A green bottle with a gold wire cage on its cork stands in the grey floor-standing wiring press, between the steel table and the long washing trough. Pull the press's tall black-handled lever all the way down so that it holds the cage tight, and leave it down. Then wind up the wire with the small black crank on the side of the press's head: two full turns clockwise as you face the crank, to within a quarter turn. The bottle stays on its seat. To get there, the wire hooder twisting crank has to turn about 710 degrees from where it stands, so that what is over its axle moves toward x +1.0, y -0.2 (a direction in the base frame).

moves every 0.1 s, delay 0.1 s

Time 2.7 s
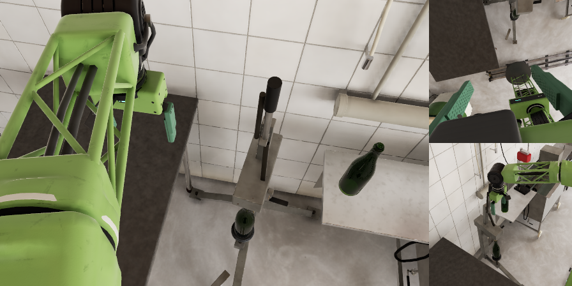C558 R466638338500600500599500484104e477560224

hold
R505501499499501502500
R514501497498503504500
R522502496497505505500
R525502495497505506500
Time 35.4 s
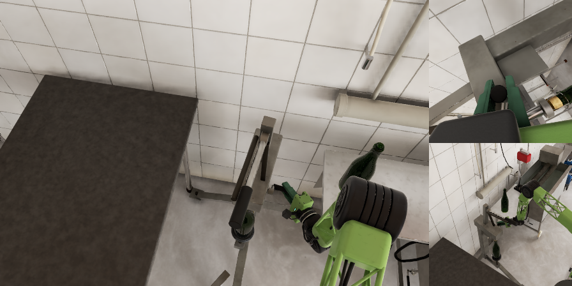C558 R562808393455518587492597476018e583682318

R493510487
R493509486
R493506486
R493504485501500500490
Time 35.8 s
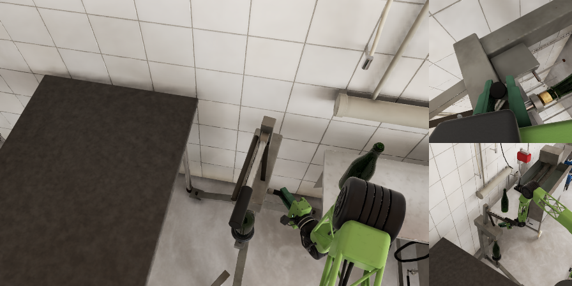C558 R561811389455518587492597475019e583684318

R493501485
R493499485
R493496486500500500504
R493493485
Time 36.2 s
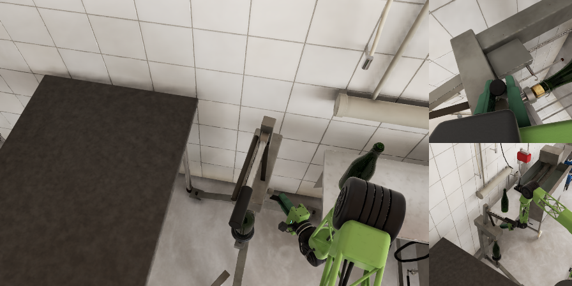C558 R559812383455519587492596475019e584684318

R493490486
R494488488501499500490
R495485491
R495483493
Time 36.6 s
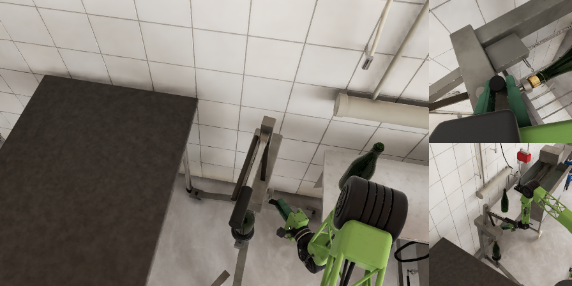C558 R557810377456520587492596474019e583682318

R496480496
R497478500503499500504
R498476503
R500475507505500499490
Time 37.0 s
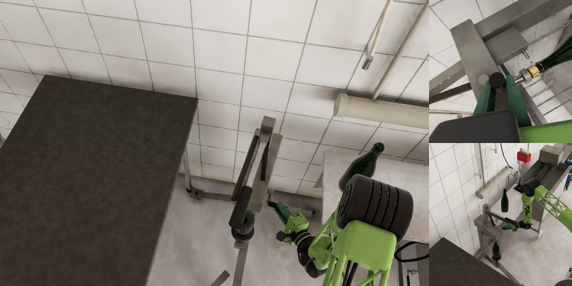C558 R556807373455521587491596472019e583677316

R502474512
R502477515
R502483517
R503485518
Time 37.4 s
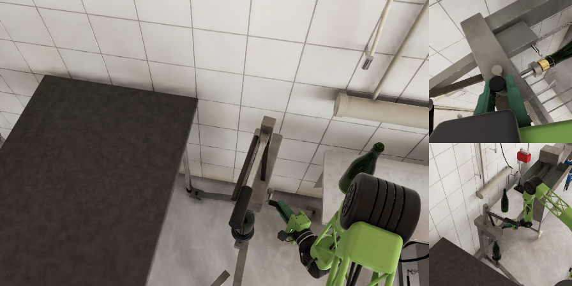C558 R556798372455519587492596475019e583671315

R503488518
R502491516
R500496511500500500493
hold
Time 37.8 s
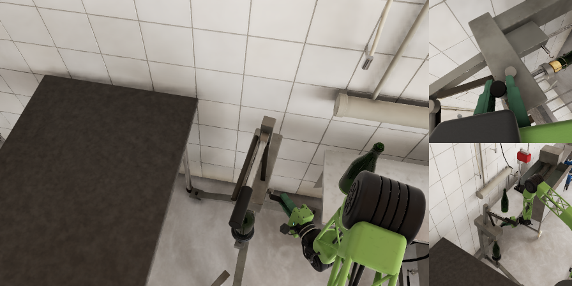C558 R557793376455519587492596475019e582666313

R499499507
hold
hold
hold
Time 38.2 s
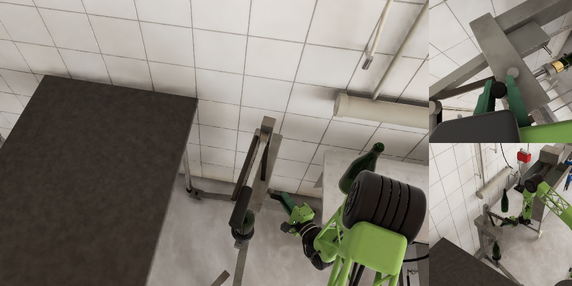C558 R557792377455519587492596475019e582665313

R499497509
R501494513
R502493516
R502494516
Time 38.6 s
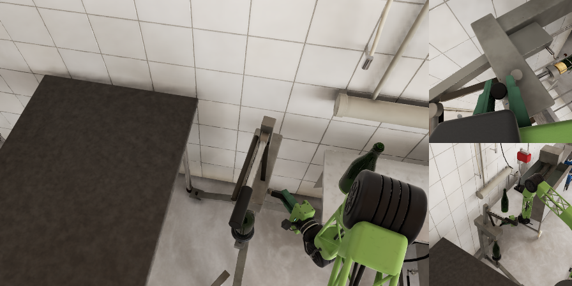C558 R558791379455519587492596475019e582664312

R501496514
R502497514501500500504
R502499514
R503501516501500500492
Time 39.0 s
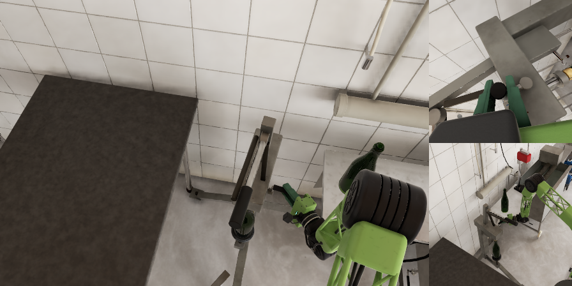C558 R559789384455519587492597475019e581663312

R503502516
R503504516
R503506516
R503507515
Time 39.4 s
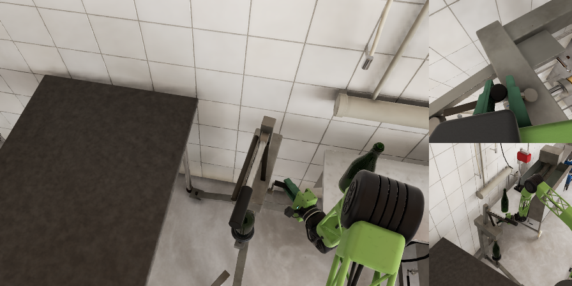C558 R561791390454519587492596475019e582665313

R502509513
R502510511
R501513511
R501516509
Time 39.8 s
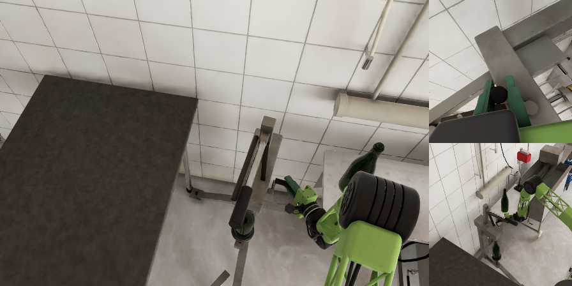C558 R562794393454518587492596475019e582669314

R500517506
R499517503
R498518500
R497517497
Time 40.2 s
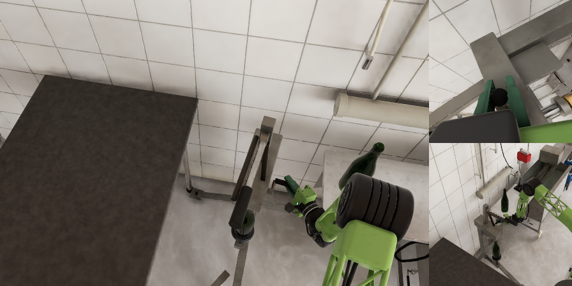C558 R564800396454518587492597476018e582675316

R497516495
R496517493
R495516491
R494514490
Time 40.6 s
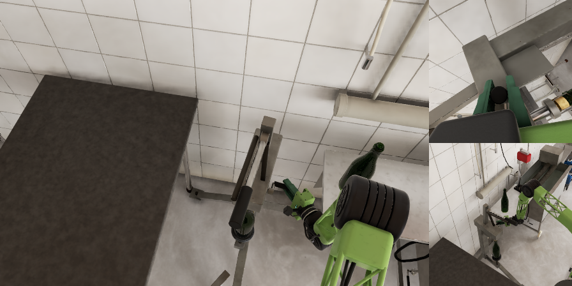C558 R563805395455518587492597475019e583680317

R494512489
R493510489
R493509488
R493508488
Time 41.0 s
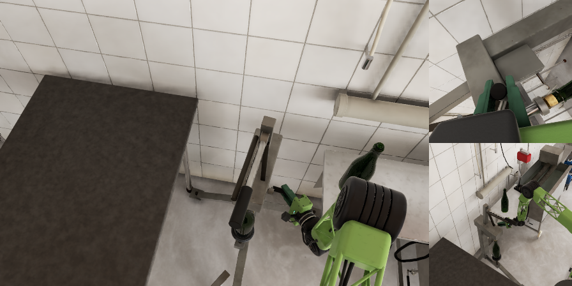C558 R562809392455518587492597475019e583683318

R494506488
R494505489
R494503491
R495502493
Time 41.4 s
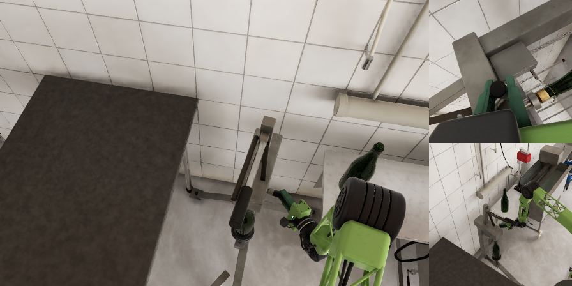C558 R561811388455518587492597476019e583684318

R496502494
R496501496
hold
hold
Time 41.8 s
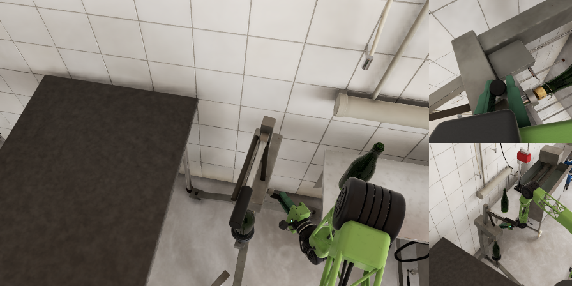C558 R560811385455518587492597476018e584685319

R497501499500500500539
hold
hold
hold
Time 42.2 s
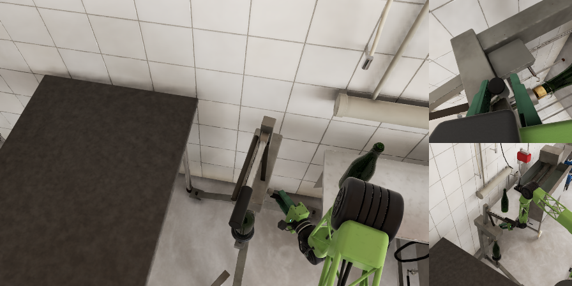C558 R559811385455518587492597476033e583685319

hold
hold
R501500499500500500504
R503499495
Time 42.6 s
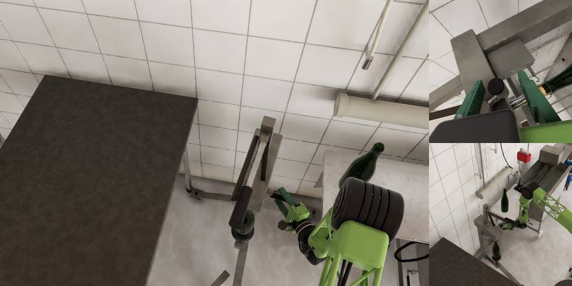C558 R559812385455518587492597476057e583685319

R505498490500500500508
R506497485
R505496481500500500507
R505495478
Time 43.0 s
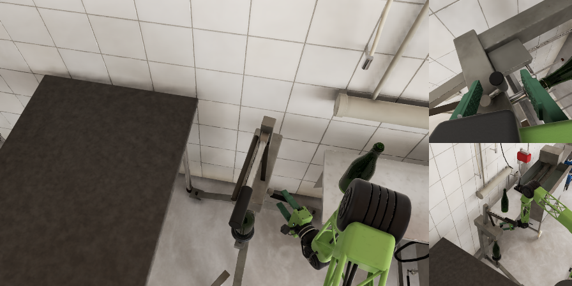C558 R561811380455518588492597476069e586684317

R505494475500500500508
R503493472
R501492470500499500507
R500491468
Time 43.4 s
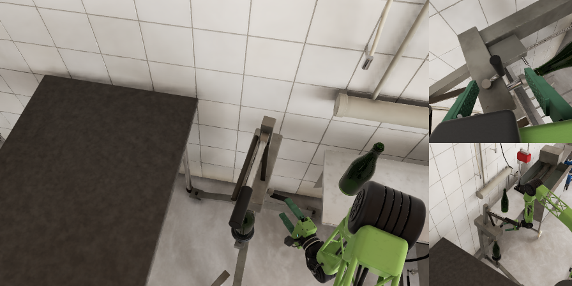C558 R563808371455518588492597476081e591681315

R499491466500500500507
R497491466
R495492466500500500506
R495492467
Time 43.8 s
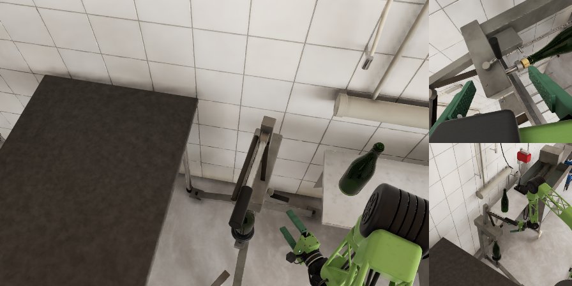C558 R562805356456518588492597476094e596678311

R494492468500499500504
R494492472
R495494477
R497496487
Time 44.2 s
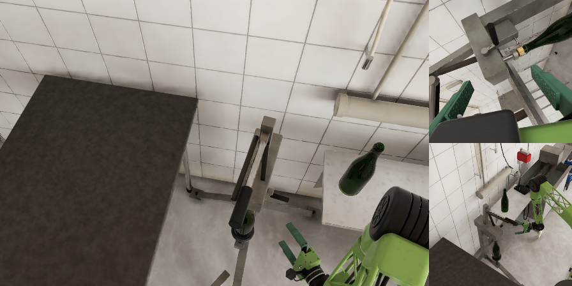C558 R560801341455519588492597476103e600676309

hold
hold
hold
hold
hold
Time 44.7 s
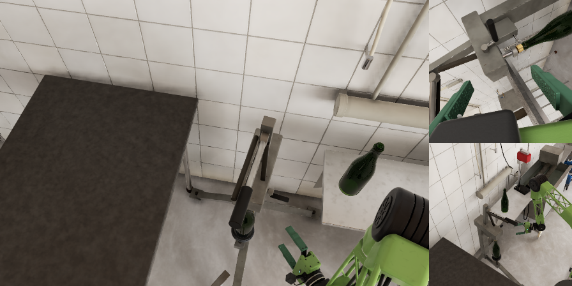C558 R560800339455518587492597476103e601676308

hold
hold
hold
hold
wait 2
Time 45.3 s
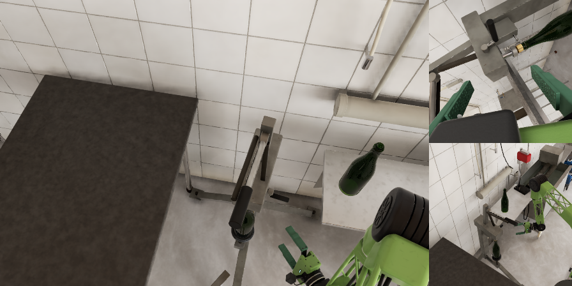C558 R560800339455518587492597476103e601676308

hold
hold
hold
hold
hold
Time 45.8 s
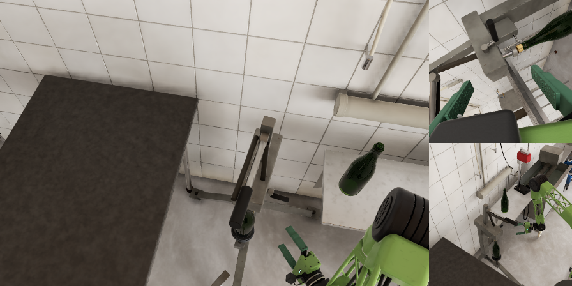C558 R560800339455518587492597476103e601676308

done
